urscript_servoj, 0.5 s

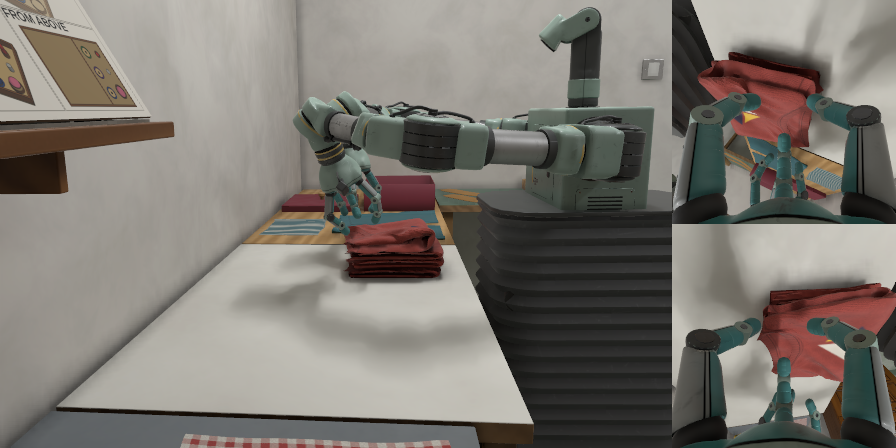R joints 97 21 -86 83 144 -118 -43, 521 -72 130, -12 9 -99, -82 56 14, 60, tips 0 -38 146, 33 19 147, -33 19 147. L joints 95 22 -85 71 159 -122 -51, 517 80 134, -34 -25 -90, 75 51 -43, 60, tips 0 38 147, 33 -19 146, -33 -19 147. Torso joints 238. Base. Camera 501 1302 368, 5 -98 -20, -100 -5 -2
servoj([1.6925, 0.3739, -1.4963, 1.4507, 2.5060, -2.0635, -0.7442]) # right
rq_move(148) # right
set_thumb([0.000, -0.038, 0.146]) # right
set_index([0.033, 0.019, 0.147]) # right
set_middle([-0.033, 0.019, 0.147]) # right
servoj([1.6511, 0.3897, -1.4868, 1.2385, 2.7815, -2.1346, -0.8871]) # left
rq_move(148) # left
set_thumb([0.000, 0.038, 0.147]) # left
set_index([0.033, -0.019, 0.146]) # left
set_middle([-0.033, -0.019, 0.147]) # left
set_torso([0.238])
set_base([0.000, 0.000, 0.0000])

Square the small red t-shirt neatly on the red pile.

servoj([1.7323, 0.4746, -1.4926, 1.6765, 2.4992, -2.0316, -0.6738]) # right
rq_move(147) # right
set_index([0.033, 0.019, 0.146]) # right
servoj([1.6899, 0.4883, -1.4671, 1.5426, 2.6312, -2.0389, -0.7885]) # left
rq_move(147) # left
set_base([0.000, 0.000, 0.0001])
